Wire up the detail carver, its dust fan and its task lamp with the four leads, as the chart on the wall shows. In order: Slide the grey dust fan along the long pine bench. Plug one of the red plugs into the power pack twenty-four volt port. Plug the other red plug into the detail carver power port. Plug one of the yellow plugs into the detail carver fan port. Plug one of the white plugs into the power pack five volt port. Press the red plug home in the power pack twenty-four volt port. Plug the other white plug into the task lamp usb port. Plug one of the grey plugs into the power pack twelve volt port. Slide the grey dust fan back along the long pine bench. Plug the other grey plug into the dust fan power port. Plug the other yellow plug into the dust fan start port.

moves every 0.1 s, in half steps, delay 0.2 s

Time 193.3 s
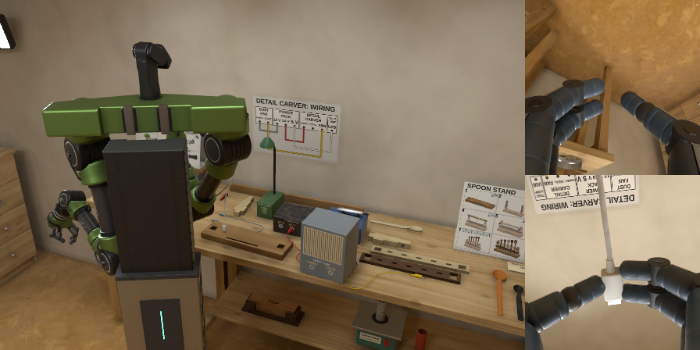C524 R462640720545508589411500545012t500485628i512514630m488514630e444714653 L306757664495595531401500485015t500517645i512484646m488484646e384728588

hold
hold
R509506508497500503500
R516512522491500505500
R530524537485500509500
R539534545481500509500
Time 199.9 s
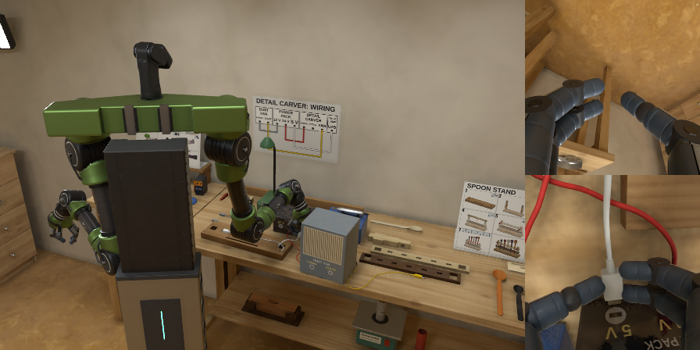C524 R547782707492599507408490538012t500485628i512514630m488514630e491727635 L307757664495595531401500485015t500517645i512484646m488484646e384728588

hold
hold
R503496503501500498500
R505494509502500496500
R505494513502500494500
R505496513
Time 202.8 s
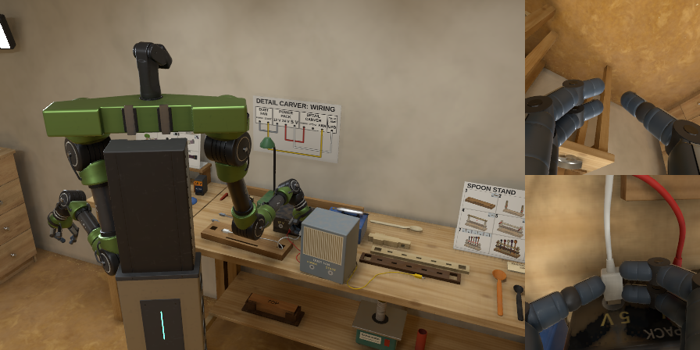C524 R549782712497600509408493538012t500485628i512514630m488514630e492726638 L307757664495595531401500485015t500517645i512484646m488484646e384728588

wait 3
R500498500
L499500497
R503498503
R503500503
R504500506
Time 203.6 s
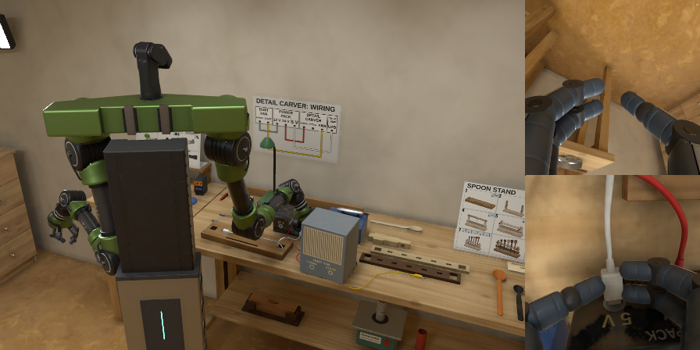C524 R549782712497600509408493538012t500485628i512514630m488514630e493726638 L307757664495595531401500485015t500517645i512484646m488484646e384728588

R503498508
R503496508
hold
hold
hold
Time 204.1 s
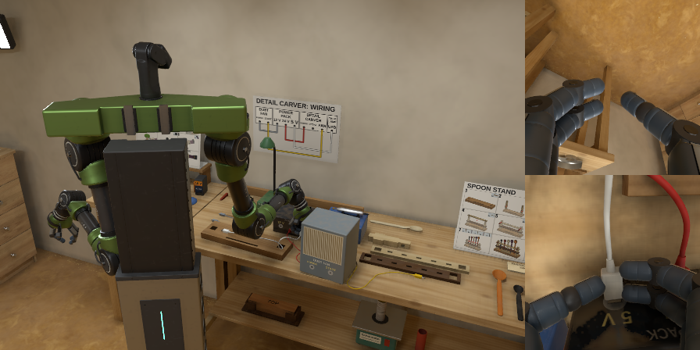C524 R550782713497600509408493538012t500485628i512514630m488514631e493726639 L306757664495595531401500485015t500517645i512484646m488484646e384728588

R501498498
R497498492
R495500487
R493506482
R493516482
R496526485
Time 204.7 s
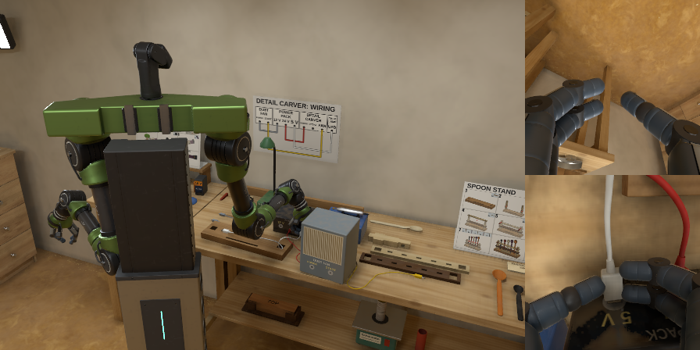C524 R549783712497600509408493538012t500485628i512514630m488514630e492726638 L307757664495595531401500485015t500517645i512484646m488484646e384728588

R499534493
R501536498
R500532500
R497526501
R496518498
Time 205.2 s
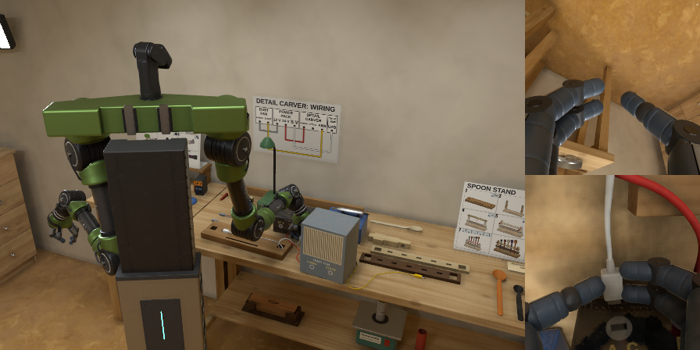C524 R549789710497599509408493538012t500485628i512514630m488514630e492726637 L307757664495595531401500485015t500517645i512484646m488484646e384728588

hold
hold
R496504500
R496504500499500497500
hold
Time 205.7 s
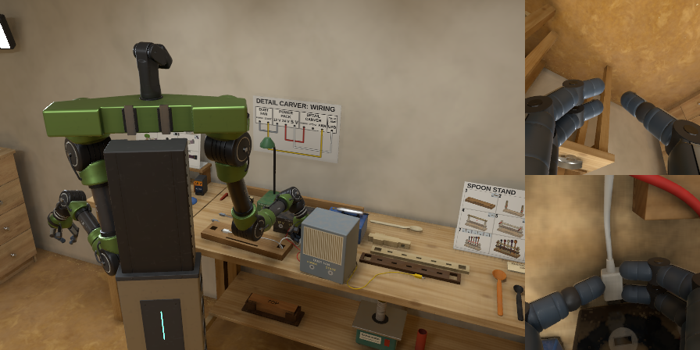C524 R549791710496599510408492538012t500485628i512514630m488514630e492726637 L307757664495595531401500485015t500517645i512484646m488484646e384728588

Rt500504498i500496498m500496498
R496502500t500501500i500499500m500499500
Rt500499500i500501500m500501500
Rt500498500i500503500m500503500
Rt500497499i500504499m500504499
